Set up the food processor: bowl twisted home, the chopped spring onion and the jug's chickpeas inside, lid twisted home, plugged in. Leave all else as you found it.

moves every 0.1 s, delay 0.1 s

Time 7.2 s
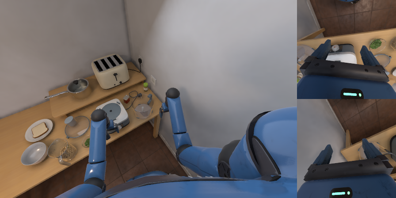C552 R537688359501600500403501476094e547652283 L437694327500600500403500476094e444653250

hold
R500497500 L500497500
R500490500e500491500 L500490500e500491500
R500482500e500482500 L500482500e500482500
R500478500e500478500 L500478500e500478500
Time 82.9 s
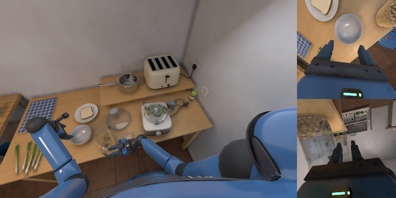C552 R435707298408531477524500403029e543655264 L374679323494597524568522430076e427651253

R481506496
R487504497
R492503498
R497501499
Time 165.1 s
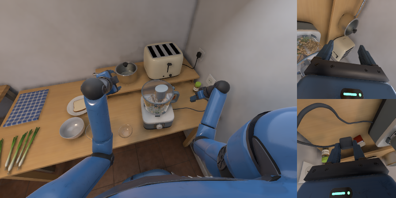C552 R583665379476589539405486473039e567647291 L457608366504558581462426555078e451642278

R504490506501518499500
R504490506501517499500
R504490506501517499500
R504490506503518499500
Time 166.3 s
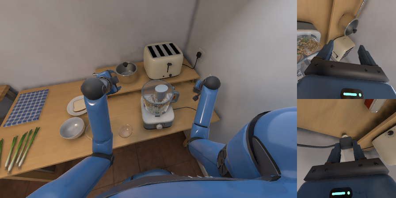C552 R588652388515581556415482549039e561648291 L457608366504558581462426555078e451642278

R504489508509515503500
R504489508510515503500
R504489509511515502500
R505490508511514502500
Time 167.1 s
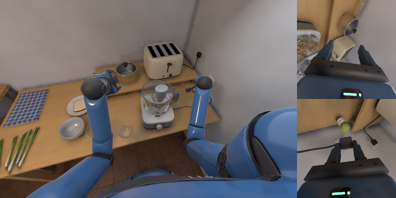C552 R593643396536564568445456571039e558649290 L457608366504558581462426555078e451642278

R505489507514511504500
R505489508514511505500
R504489508515510505500
R504489508516508505500
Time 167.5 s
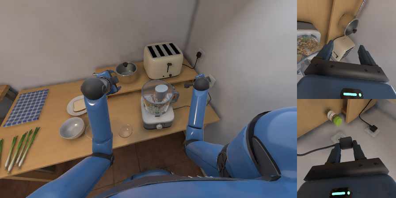C552 R595639400545551573460438568039e556649289 L457608366504558581462426555078e451642278

R504489508516507505500
R505489507516506506500
R505490507516505506500
R505490507516505506500
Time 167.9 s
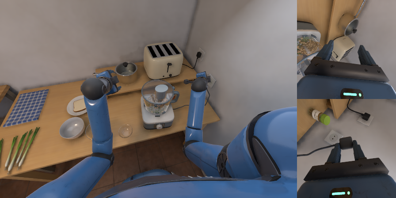C552 R597634404550537579473420554039e556650288 L457608366504558581462426555078e451642278

R504490507516505506500
R504490508516503507500
R504489508517502507500
R504489507517501507500
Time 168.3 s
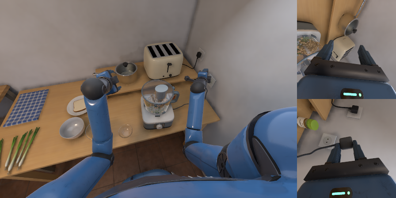C552 R599630407552522582485407534039e556650287 L457608366504558581462426555078e451642278

R504491506516500507500
R503491505515500507500
R502492505513500506500
R502494503509500504500
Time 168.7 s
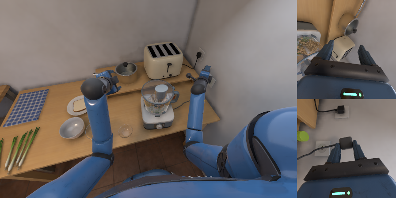C552 R601626410551507586496401510039e556650287 L457608366504558581462426555078e451642278

R501497501505500502500
R501498500503500501500
hold
hold
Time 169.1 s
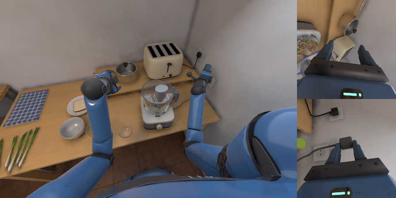C552 R601624411551501586500400501039e556650287 L457608366504558581462426555078e451642278

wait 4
R500500500
L500501500
hold
R500500500
R500501499 L500500499
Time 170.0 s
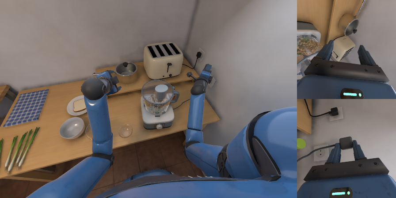C552 R601624412551501586500400501039e556650287 L457609367504558581462426555078e451643277

R500501499e500503500 L500501499e500503501
R500501500 L500501499
R500501500 L500501500
L500501500
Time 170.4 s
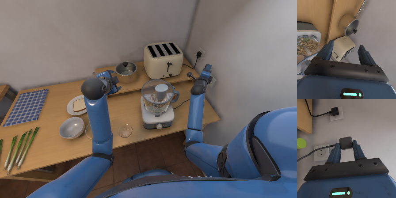C552 R601624412551501586500400501039e557650287 L457608366504558581462426555078e451642278

R499502499e500503500 L500502500e500503500
R500502499 L500502499
R500502500 L500502499
R500501500e500503501 L500502500e500503501
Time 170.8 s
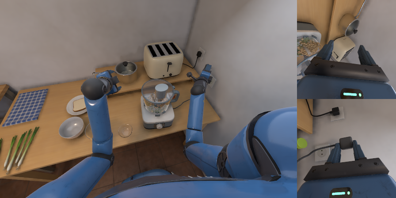C552 R601625411551501586500400501039e556650287 L457609366504558581462426555078e451642277

R500502500 L500503500
R500502500 L499502500
R500502500e500503500 L499502500e500503501
R500503499 L500503499
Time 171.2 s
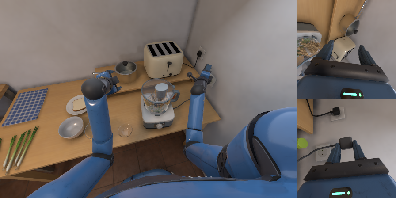C552 R601625412551500586500400500039e556650287 L457609366504558581462426555078e451643277

R500502499 L500503499
R500502500e500504501 L500503500e500504501
R500503500 L500504500
R500503500 L500503500
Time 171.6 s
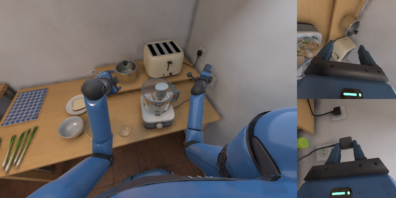C552 R601625412551501586500400501039e557650287 L457609366504558581462426555078e451643277

R500503499e500504500 L500503500e500504501
R500504499 L500504499
R500503500e500505501 L500503499e500505501
R500503500 L500503500
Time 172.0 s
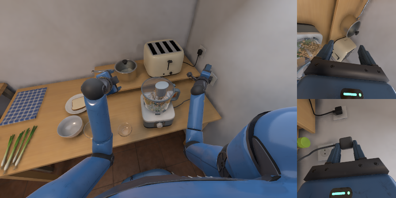C552 R601625411551501586500400501039e556650287 L457609366504558581462426555078e451642277

R499504499e500505500 L500504500e500505501
R499504499 L500504499
R500504500e500505501 L500504499e500505501
R500503500 L500504500
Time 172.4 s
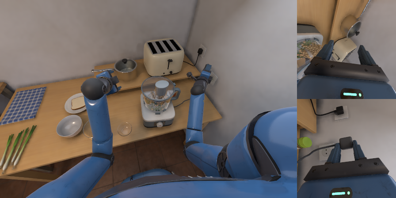C552 R601625411551501586500400501039e556650287 L457609366504558581462426555078e451642277

R500504500e500505501 L500504500e500505501
R500504500 L500504500
R500504499e500506500 L500505499e500506501
R500504499 L499505499
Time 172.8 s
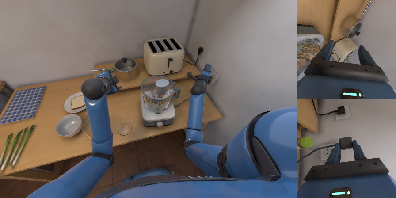C552 R601625412551501586500400501039e556650287 L457609366504558581462426555078e451642277

R500505500e500506501 L499505500e500505501
R500504500 L500504500
R500505500e500506500 L500505500e500505501
R500504499 L500504500
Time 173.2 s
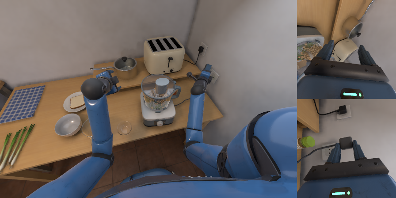C552 R601624412551501586500400501039e557650287 L457609366504558581462426555078e451642277

R500504499e500506500 L500505499e500506501
R500504500 L500505499
R500505500e500506501 L500505499e500506501
R500504500 L500504500
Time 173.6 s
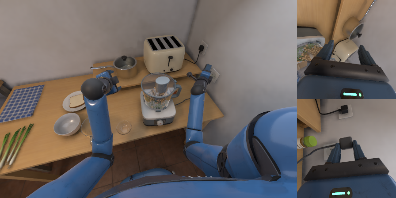C552 R601625412551501586500400501039e556650287 L457609366504558581462426555078e451643277

R500505500e500506500 L500505500e500506501
R500505499 L500505500
R500505499e500507500 L500505500e500506501
R500504500 L500505499
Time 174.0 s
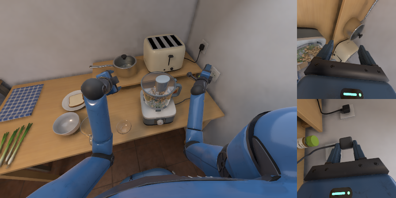C552 R601625412551501586500400501039e556650287 L457609366504558581462426555078e451643277

R500505500e500507501 L500506499e500506501
R500505500 L500505500
R500505499e500506500 L500505500e500506501
R500504499 L500505500
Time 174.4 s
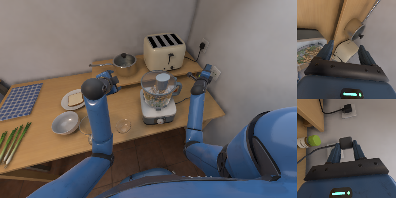C552 R601625412551501586500400501039e557650287 L457609366504558581462426555078e451643277

R500505500e500507501 L500505499e500506501
R500505500 L500505499
R499505500e500506500 L500505500e500506501
R500504499 L500504500
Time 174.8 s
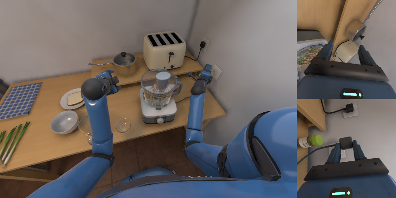C552 R601625412551500586500400501039e557650287 L457609366504558581462426555078e451643277

R500505499e500506500 L499505500e500506501
R500505500 L499505500
R500505500e500506501 L500505499e500506501
R500504500 L500504499
